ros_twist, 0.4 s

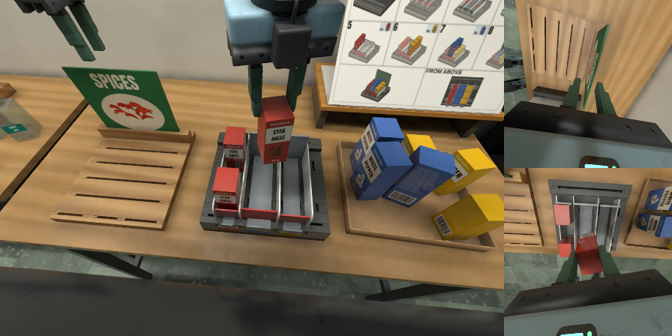R 445 -4 1087, 0 0 -100, 27 -96 0, 39. L 574 333 1090, 0 0 -100, 100 0 0, 28. Base. Camera 193 6 1282, 58 5 -81, 8 -100 0

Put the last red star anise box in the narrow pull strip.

right_twist: {linear: {x: 0.020, y: 0.138, z: -0.014}, angular: {x: -0.01, y: -0.01, z: -0.56}}
right_gripper: {position: 0.033}
left_twist: {linear: {x: 0.000, y: 0.000, z: 0.000}, angular: {x: 0.00, y: 0.00, z: 0.00}}
left_gripper: {position: 0.028}
cmd_vel: {linear: {x: 0.000, y: 0.000}, angular: {z: 0.000}}
